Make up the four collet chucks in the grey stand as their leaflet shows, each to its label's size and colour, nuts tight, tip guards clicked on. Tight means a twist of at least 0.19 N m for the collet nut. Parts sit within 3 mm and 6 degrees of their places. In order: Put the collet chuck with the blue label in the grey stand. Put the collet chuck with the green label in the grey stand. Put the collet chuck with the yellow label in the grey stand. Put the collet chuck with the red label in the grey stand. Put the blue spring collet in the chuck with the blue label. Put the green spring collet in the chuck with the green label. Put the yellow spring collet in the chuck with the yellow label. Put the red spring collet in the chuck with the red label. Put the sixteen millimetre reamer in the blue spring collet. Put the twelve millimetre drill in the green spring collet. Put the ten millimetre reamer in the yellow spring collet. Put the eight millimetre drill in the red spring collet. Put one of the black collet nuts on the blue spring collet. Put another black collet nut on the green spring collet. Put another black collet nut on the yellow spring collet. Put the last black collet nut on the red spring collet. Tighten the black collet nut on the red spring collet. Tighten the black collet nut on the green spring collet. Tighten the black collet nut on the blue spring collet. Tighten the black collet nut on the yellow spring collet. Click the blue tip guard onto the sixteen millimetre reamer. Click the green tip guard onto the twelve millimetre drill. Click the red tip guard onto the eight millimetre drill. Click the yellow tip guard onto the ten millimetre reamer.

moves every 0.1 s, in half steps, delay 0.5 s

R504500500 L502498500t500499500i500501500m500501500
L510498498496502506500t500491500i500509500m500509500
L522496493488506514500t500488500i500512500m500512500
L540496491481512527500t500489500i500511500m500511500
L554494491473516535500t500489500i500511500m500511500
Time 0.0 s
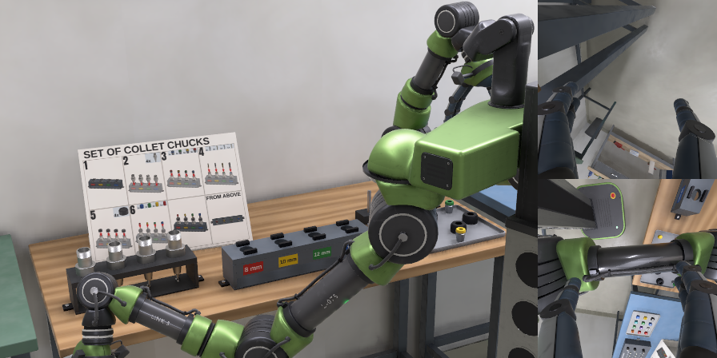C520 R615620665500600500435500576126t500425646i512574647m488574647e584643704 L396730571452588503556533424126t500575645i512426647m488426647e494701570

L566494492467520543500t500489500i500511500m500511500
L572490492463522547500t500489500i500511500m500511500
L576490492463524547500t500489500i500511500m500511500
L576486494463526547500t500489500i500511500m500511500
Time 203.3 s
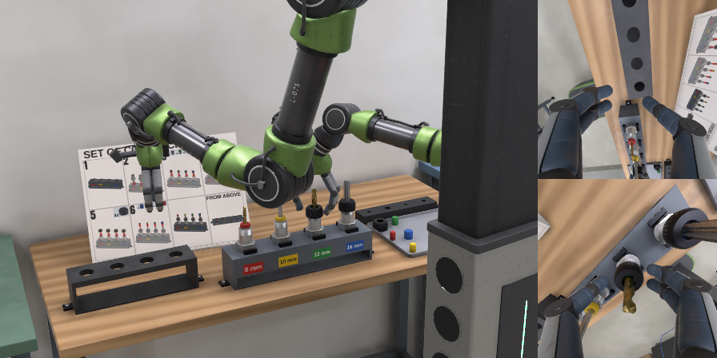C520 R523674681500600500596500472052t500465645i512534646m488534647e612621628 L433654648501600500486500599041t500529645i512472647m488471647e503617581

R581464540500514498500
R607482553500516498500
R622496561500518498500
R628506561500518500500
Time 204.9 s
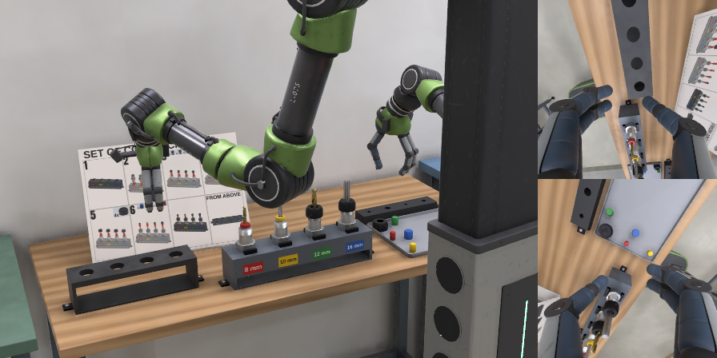C520 R576660709499600500581500442052t500465645i512534646m488534647e622621620 L433654648501600500486500599041t500529645i512472647m488471647e503617581

R618554559502524498500
R614560557500524498500
R611566555500526498500
R603576551500524498500
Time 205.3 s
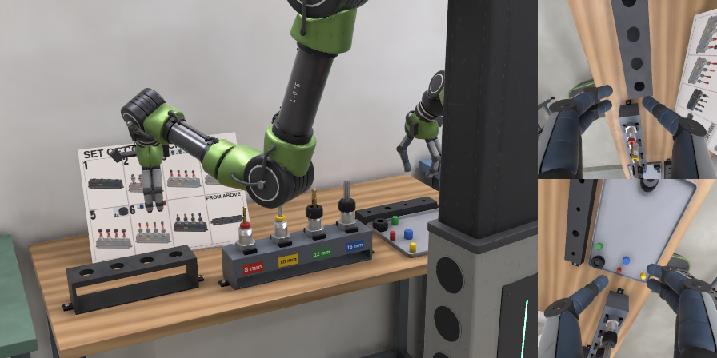C520 R596666719499600500573501432052t500465645i512534646m488534647e621621621 L433654648501600500486500599041t500529645i512472647m488471647e503617581

R591590544502524498500
R571596534502522498500
R547592521502518498500
R524572511
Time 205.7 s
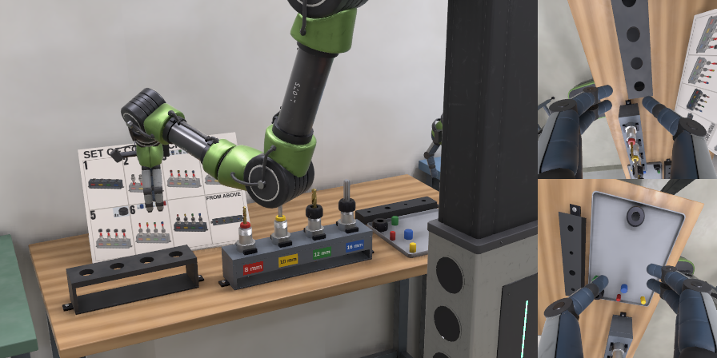C520 R614676729499600500564500423052t500465645i512534646m488534647e621621628 L433654648501600500486500599041t500529645i512472647m488471647e503617581

R510544502
hold
hold
R500500498
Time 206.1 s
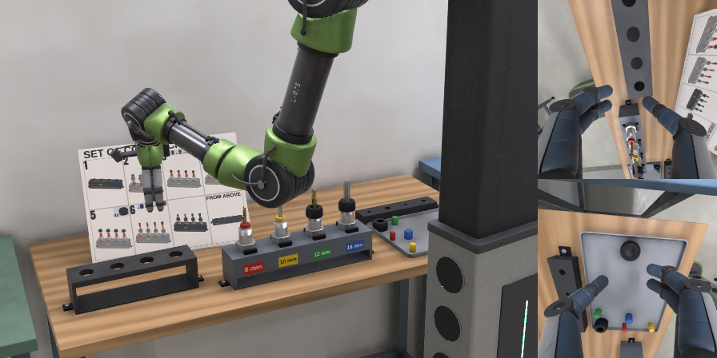C520 R629690736500600500553500415052t500465645i512534646m488534647e623620636 L433654648500600500486500599041t500529645i512472647m488471647e503617581

hold
R500502498t500502500i500498500m500498500
R508516498t500504500i500497500m500497500
R514534498t500501500i500498500m500498500
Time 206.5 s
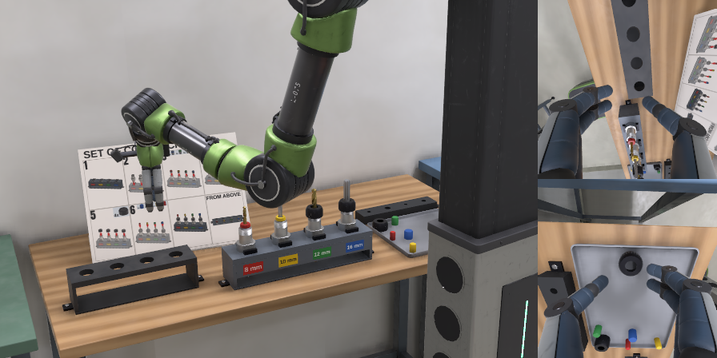C520 R631697737500600500550500414052t500465645i512534646m488534647e624620640 L433654648500600500486501599041t500529645i512472647m488471647e503617581

R516548498
R510552498t500499500
R506540498500500502500
R502522498
hold
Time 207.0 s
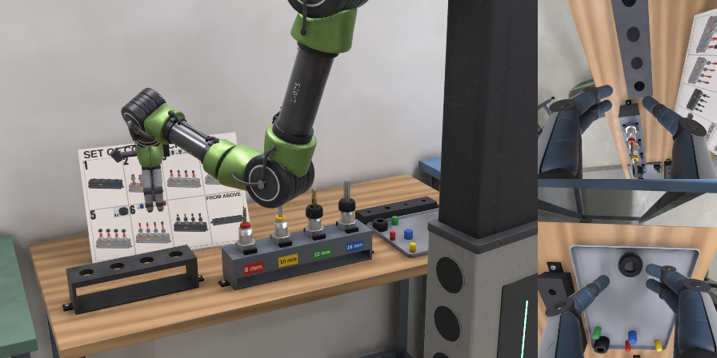C520 R631699737500600500550500414048t500467645i512533647m488533647e624620640 L433654648501600500486501599041t500529645i512472647m488471647e503617581

hold
hold
hold
hold
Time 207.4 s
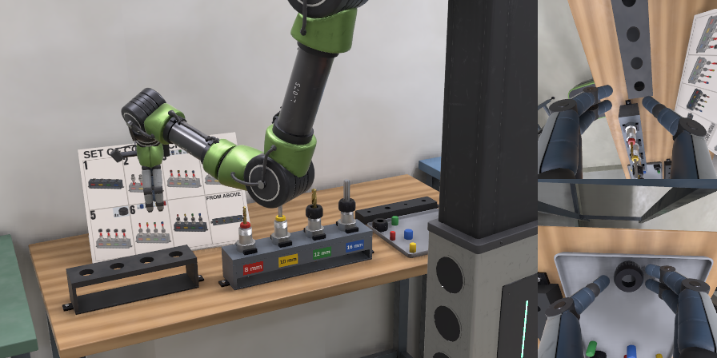C520 R633706737500600500550500414049t500466645i512532647m488532647e625619643 L433654648500600500486501599041t500529645i512472647m488471647e503617581

hold
R498500498
hold
hold
R500498498
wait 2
Rt500505500i500495500m500495500
hold
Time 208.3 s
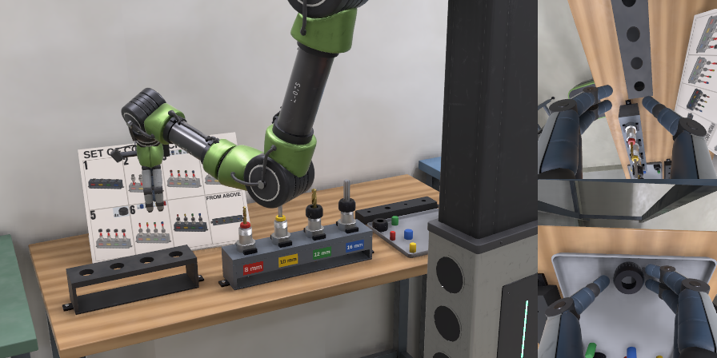C520 R632707737499600500550500414049t500466645i512532647m488532647e625619643 L433654648500600500486501599041t500529645i512472647m488471647e503617581

Rt500505500i500495500m500495500
Rt500505500i500495500m500495500
Rt500505500i500495500m500495500
Rt500505500i500499500m500495500
Rt500502499i500498499m500499499
Rt500506498i500495498m500496498
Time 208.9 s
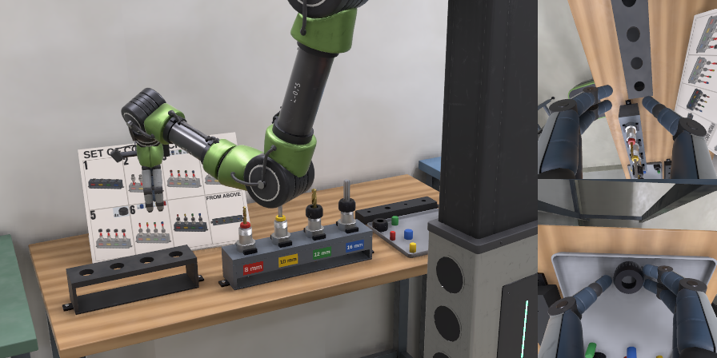C520 R632707737499600500550500414041t500470645i512529647m488529647e625619643 L433654648500600500486501599041t500529645i512472647m488471647e503617581

Rt500510497i500491498m500493498
Rt500511497i500491498m500491498
hold
Ri500491498
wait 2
